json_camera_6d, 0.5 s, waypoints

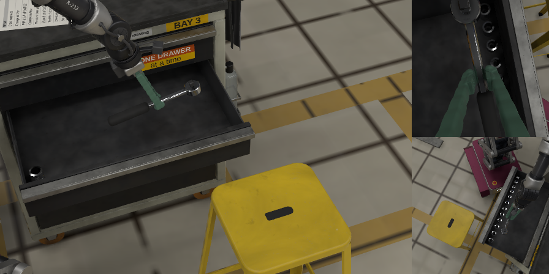R -125 -94 1727, 34 56 76, 34 67 -65, 13. Camera 1974, -2 -69 -73
{"arm": {"position": [-0.125, -0.094, 1.727], "rotation": [0.875, -0.483, -0.036, 0.345, 0.673, -0.654], "gripper": 0.013}}

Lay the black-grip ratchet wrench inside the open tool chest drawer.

{"arm": {"position": [-0.176, -0.066, 1.819], "rotation": [0.883, -0.469, -0.019, 0.345, 0.675, -0.652], "gripper": 0.000}}
